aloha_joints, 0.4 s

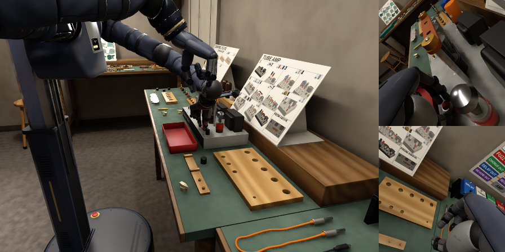R joints 102 84 -95 129 68 -69 49, 461 -330 312, 0 0 -100, 100 0 0, 6, tips 15 32 124, 15 62 125, 6 43 74, -10 40 66, -21 39 60. L joints 66 -15 -93 42 58 -116 160, 513 1 71, -2 10 -99, 21 -97 -10, 18, tips 15 -30 124, 24 -62 125, 6 -63 125, -10 -40 65, -21 -39 59. Torso joints 790. Base. Camera 402 -915 450, 5 92 -38, 100 -6 0
[1.152, -0.255, -1.629, 0.727, 1.014, -2.017, 2.791, 0.19, 0.015, -0.030, 0.124, 0.024, -0.062, 0.125, 0.006, -0.063, 0.125, -0.010, -0.040, 0.065, -0.021, -0.039, 0.059, 1.782, 1.461, -1.661, 2.250, 1.184, -1.204, 0.863, 0.06, 0.015, 0.032, 0.124, 0.015, 0.062, 0.125, 0.006, 0.043, 0.074, -0.010, 0.040, 0.066, -0.021, 0.039, 0.060, 0.790, 0.000, 0.000, 0.000]

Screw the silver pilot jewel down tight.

[1.156, -0.225, -1.652, 0.806, 0.993, -2.009, 2.755, 0.17, 0.015, -0.028, 0.124, 0.024, -0.062, 0.125, 0.006, -0.056, 0.125, -0.010, -0.040, 0.066, -0.021, -0.039, 0.059, 1.782, 1.461, -1.661, 2.250, 1.184, -1.205, 0.864, 0.06, 0.015, 0.032, 0.124, 0.015, 0.062, 0.125, 0.006, 0.043, 0.074, -0.010, 0.040, 0.066, -0.021, 0.039, 0.060, 0.790, 0.000, 0.000, 0.000]
